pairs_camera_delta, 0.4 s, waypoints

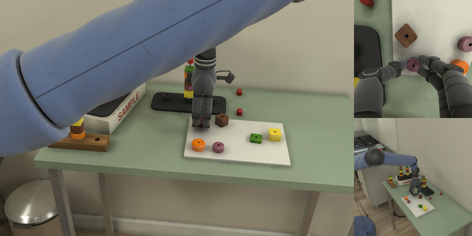R 75 3 1149, -2 84 54, -10 53 -84, 23, tips 0 -25 176, 15 21 178, -15 20 178. Base. Camera 674, 1 -83 -56

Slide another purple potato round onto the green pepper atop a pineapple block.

position x=-30 y=-68 z=-54 rotation rx=-0.2 ry=+0.0 rz=+0.0 grip=-15 thumb thumb_x=+0 thumb_y=+10 thumb_z=-3 index index_x=+0 index_y=-7 index_z=-2 middle middle_x=+0 middle_y=-6 middle_z=-2 | base forward=+0 left=+0 turn_left=+0.0
